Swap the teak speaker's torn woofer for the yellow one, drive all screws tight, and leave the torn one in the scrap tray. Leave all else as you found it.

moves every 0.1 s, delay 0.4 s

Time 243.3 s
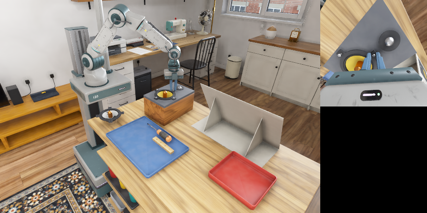C532 R523644528499600499599501517015e444539534

R499500483500452500500
R499501481500451500500
R499501482500451500500
R499500483500452500500
R498500483500452500500
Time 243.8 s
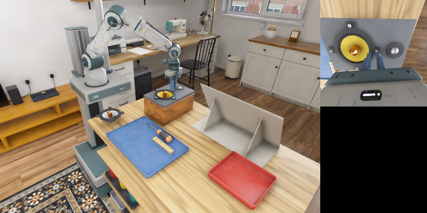C532 R523641523500600499552501585015e440541523

R498501484500451500500e509521484
R499501485500451500500e510522484
R499502485500452500500e511521487
R498502487500452500500e511520490
R498501488500452500500e511520491
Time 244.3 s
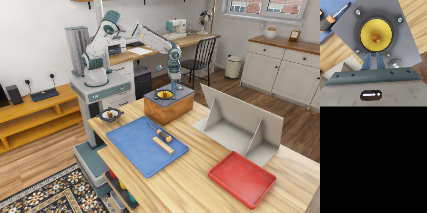C532 R524641514501600499463501593015e437548512

R498500488500451500500e512519492
R498501489500451500500e512519492
R498502491500452500500e512519493
R499503493500452500500e513519495
R499504494500452499500e514519496
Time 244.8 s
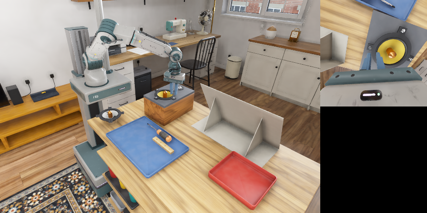C532 R524641507501600500404501527015e435556502

R499505495500455499500e514518498
R498505496500464500500e515515500
R499504496500476500500e516512502
R499503497500489500500
hold
